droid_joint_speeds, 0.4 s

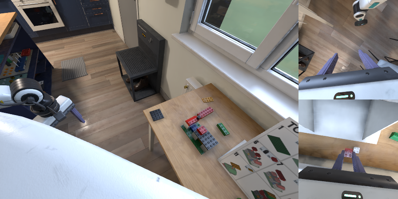R joints 98 70 -119 86 -86 68 53, 448 -480 90, 0 0 -100, 63 78 0, 31. L joints 87 110 -115 134 -109 70 -63, 219 427 81, 1 0 -100, -100 0 -1, 86. Torso joints 392. Base. Head 22 52. Camera 140 28 589, 57 23 -79, 38 -93 0

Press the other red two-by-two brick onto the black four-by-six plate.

[0.15, -0.38, 0.19, 0.01, 0.09, 0.31, 0.37, 0.85, 0.00, 0.00, 0.00, 0.00, 0.00, 0.00, 0.00, 0.33, 0.001, 0.000, 0.000, 0.000, 0.00, 0.00]
